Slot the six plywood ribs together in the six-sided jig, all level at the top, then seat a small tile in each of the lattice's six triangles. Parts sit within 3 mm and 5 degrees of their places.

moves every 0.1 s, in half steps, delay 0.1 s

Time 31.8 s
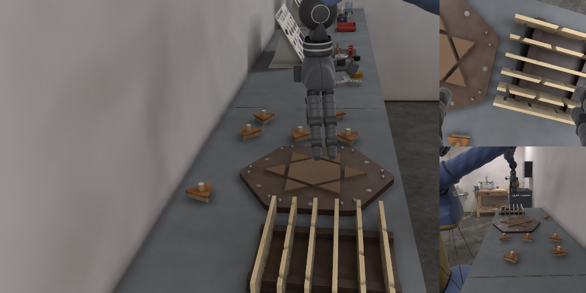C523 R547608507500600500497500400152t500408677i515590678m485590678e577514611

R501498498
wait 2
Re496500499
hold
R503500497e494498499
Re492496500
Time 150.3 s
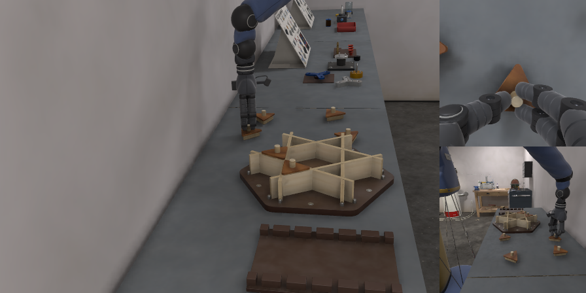C523 R514658659500600493500493400004t500487677i515513678m485514678e603518701

hold
R501488498
R502476500
R502448500e503476503
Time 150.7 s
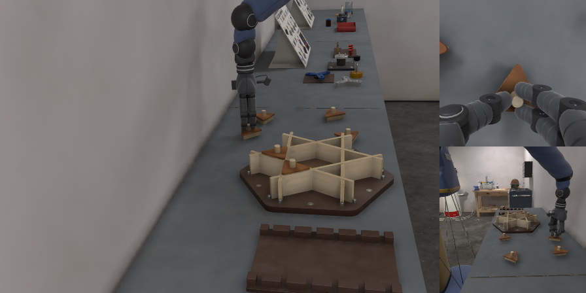C523 R514656659500600493500493400003t500488677i515512679m485514678e603517702

R503422497e506460509
R507408488500502500500e511456510
R514408472
R526426446500504498500
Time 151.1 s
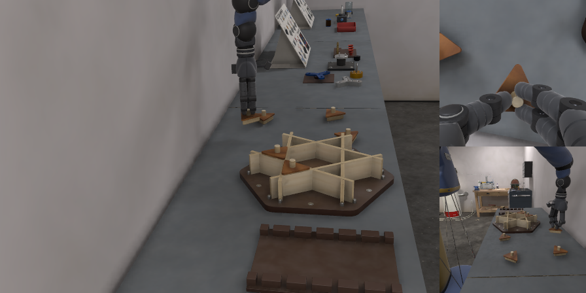C523 R515641657499600493499493400003t500488677i515512679m485514678e606510704

R541450422500508498500
R554476401500510498500e492496492
R560492391500510498500e487502489
R563498386500510498500e482508484
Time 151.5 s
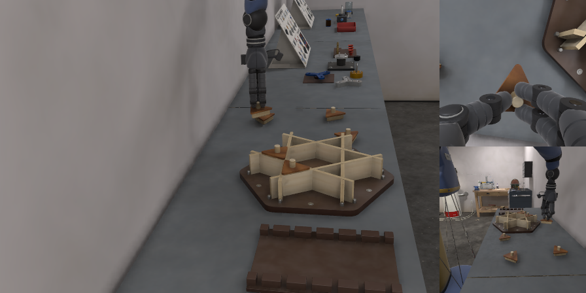C523 R525632640499600493493493400003t500488677i515512679m485514678e607505705

R565498388500512498500e479510482
R565496386498512499500e476512479
R563496386498510500500e471510472
R561498395498508500500e470514468
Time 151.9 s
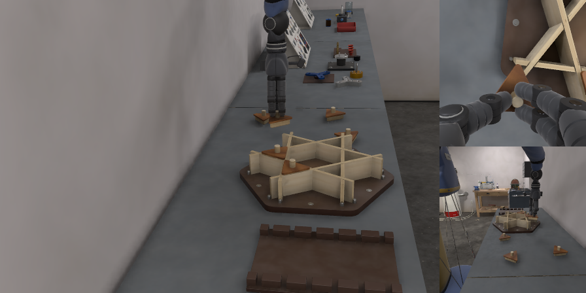C523 R540632612498600493484493402002t500488677i515512679m485514678e601507699

R555496404498508499500e469512466
R542504428500508498500e475516475
R526508455e481512482
R515516478e493514496
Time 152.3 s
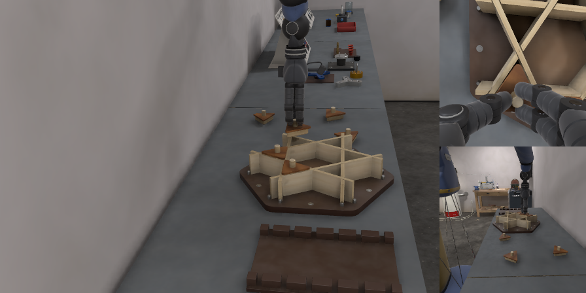C523 R549634597498600494479493403002t500488677i515512679m485514678e595509692

R506518492498500499500e500514500
R504514499
hold
R501494498
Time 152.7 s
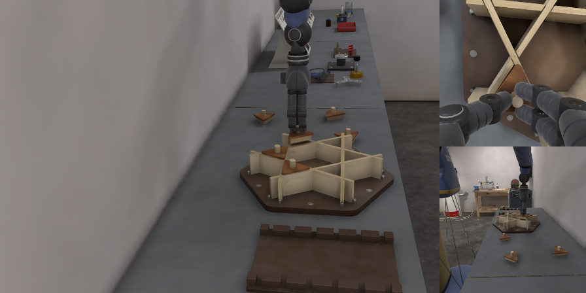C523 R549636596498600492478492403002t500488677i515512679m485514678e595510692

hold
hold
hold
R502500500
hold
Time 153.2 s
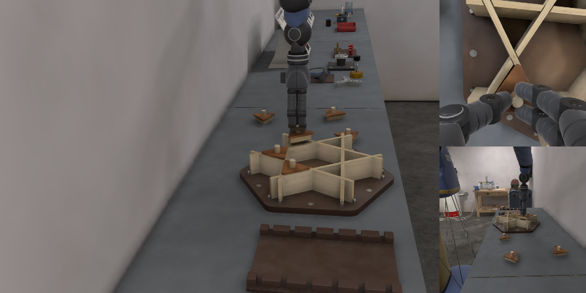C523 R549636596498600492479492403002t500488677i515512679m485514678e595510692

R502502500498498500500
R500506502497498503500
hold
R502502500498498500500
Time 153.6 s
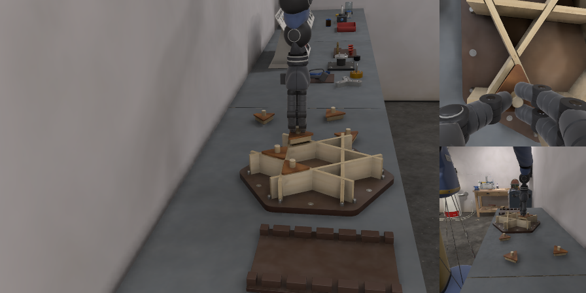C523 R549638597498600491479491403002t500488677i515512679m485514678e596512694

R501504498
R503508497
R501512498
R501514498
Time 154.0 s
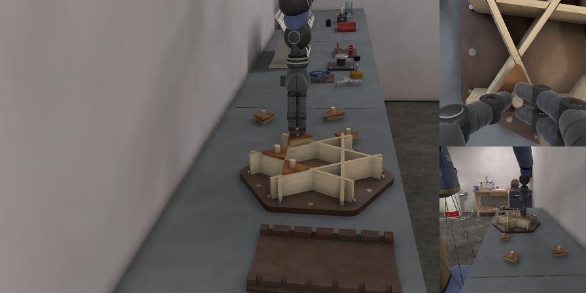C523 R549639597498599490480490402002t500488677i515512679m485514678e596512694

R502514500
R502512500
R501506498
R501502498
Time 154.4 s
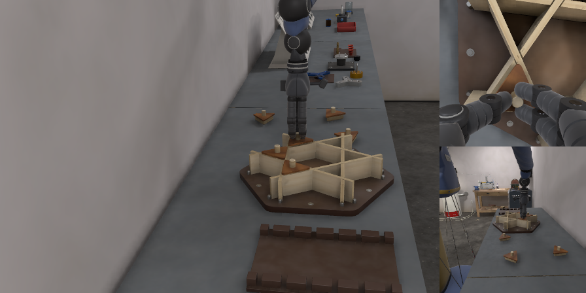C523 R549643597498599490480490402002t500488677i515511679m485514678e596515693

R501500498
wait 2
Rt500502499i500498499m500498499
Rt500497500i500503500m500502500
Rt500492500i500508500m500506500
Rt500490500i500509500m500507500
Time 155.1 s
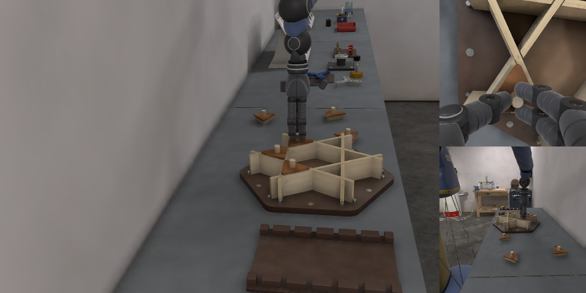C523 R549643597498599490480490402004t500487676i515512678m485514678e596515693

Rt500490500i500509500m500507500
Rt500491501i500505500m500503500
Rt500493501i500502500
Rt500494501
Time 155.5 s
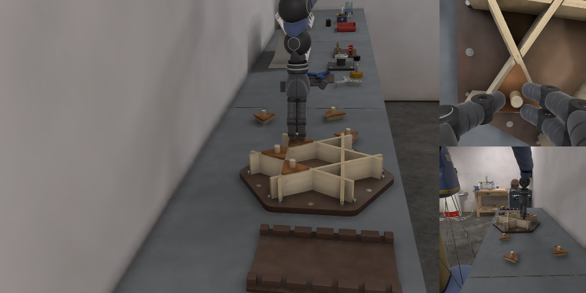C523 R549643597498599490480490402021t500478676i515522678m485521678e595515693

R504492499
R504482499t500496501
R502470500t500500501
R502462501t500503500e508478508
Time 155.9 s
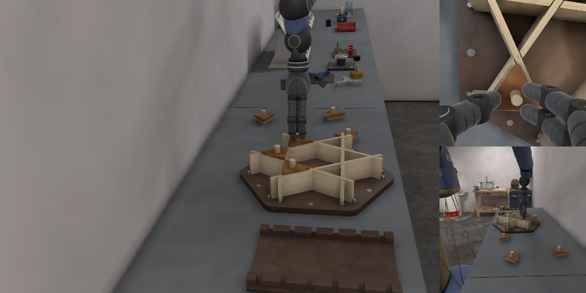C523 R549640597498599490480490402025t500473677i515522678m485521678e596513694

R512468516t500504500
R521482536
R533494562502502500500
R545498586e570500568
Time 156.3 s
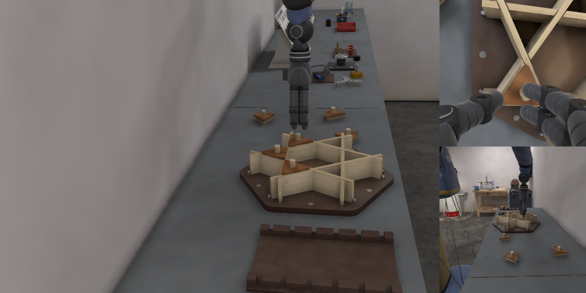C523 R552636603497599490480490403022t500477677i515522678m485521678e600511698

R553496598e586500576
R554496604e594502574
R556498604e599506571
R556496606502502500500e605504567
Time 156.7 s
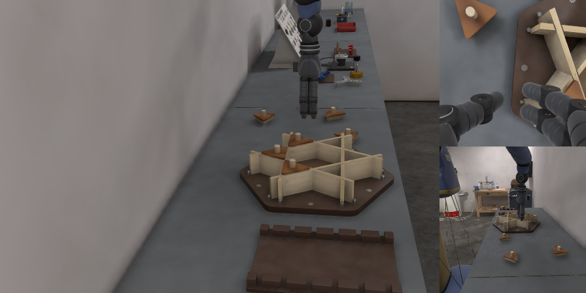C523 R564636628497600491480490403021t500477677i515522678m485521678e624510718

R556500606e608506563
R554500606
R554500606
R554500606
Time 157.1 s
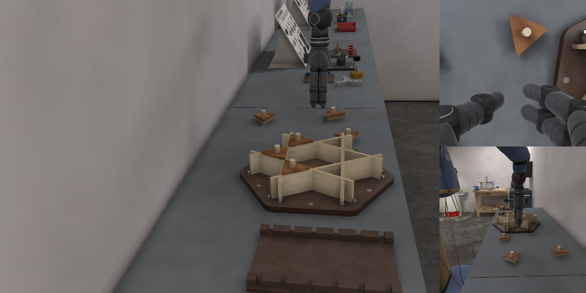C523 R576636652497600491479491403021t500477677i515522678m485521678e649512731

R554496604502502500500
R556496606
R555500600
R551506593504500499500
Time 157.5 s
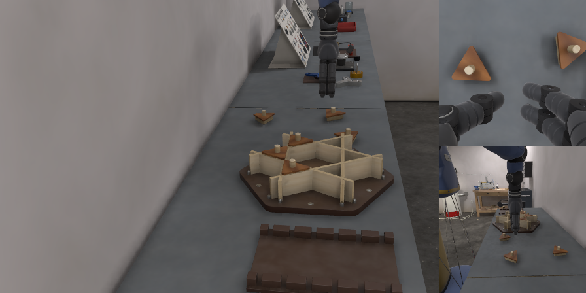C523 R588637675497600491478491403021t500477677i515522678m485521678e675516739

R541518575
R527536551502502500500
R515550529
R507556513
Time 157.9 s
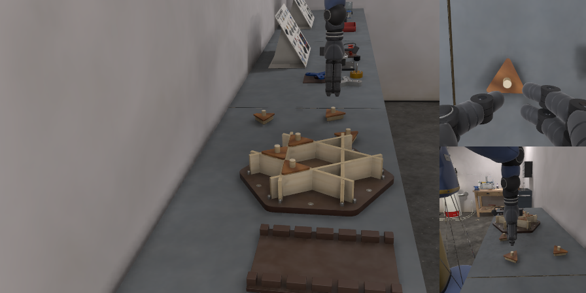C523 R594643687498600492477492403021t500477677i515522678m485521678e685518740

R504546501
R501526498
R501510498
hold
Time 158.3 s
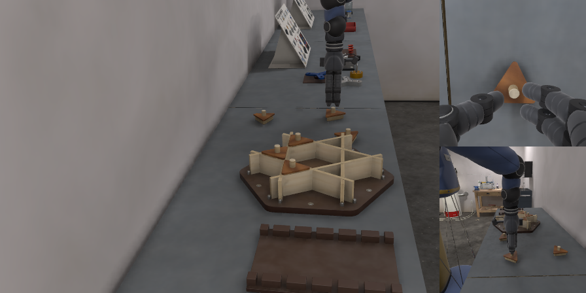C523 R594652688498600492477492403021t500477677i515522678m485521678e683520740

hold
hold
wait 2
R501502498
R501508498
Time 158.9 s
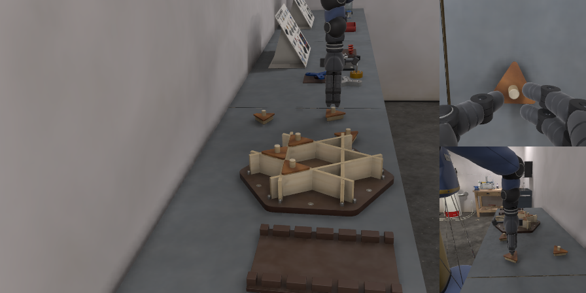C523 R594652688498600492477492403021t500477677i515522678m485521678e683520740

R503518497e484498500
R503524497
R500518498500500500500
R503512497
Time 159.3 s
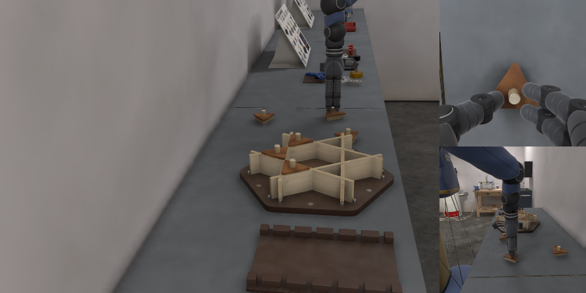C523 R595657688498600492477492403021t500477677i515522678m485521678e680519740

hold
hold
hold
Rt500505500i500494500m500495500
hold
